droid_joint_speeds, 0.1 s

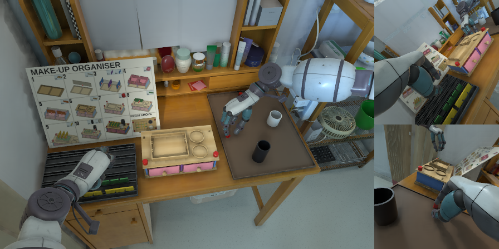R joints 71 24 -83 61 119 -54 -62, 697 19 784, -25 19 -95, 17 97 15, 8, tips 21 39 153, 23 80 156, 9 54 92. L joints 21 72 -28 91 128 -26 -79, 646 507 891, 40 -13 -91, -66 65 -38, 20, tips 21 -38 153, 29 -78 155, 5 -78 154. Torso joints 545. Base. Camera 223 442 1605, 55 -26 -79, -39 -92 4

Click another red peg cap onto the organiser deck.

[0.00, 0.00, 0.00, 0.00, 0.00, 0.00, 0.00, 0.96, 0.000, 0.000, 0.000, 0.000, 0.000, 0.000, 0.000, 0.000, 0.000, 0.00, 0.00, 0.00, 0.00, 0.00, 0.00, 0.00, 0.83, 0.000, 0.000, 0.000, 0.000, 0.000, 0.000, 0.000, 0.000, 0.000, 0.000, 0.000, 0.000, 0.00]
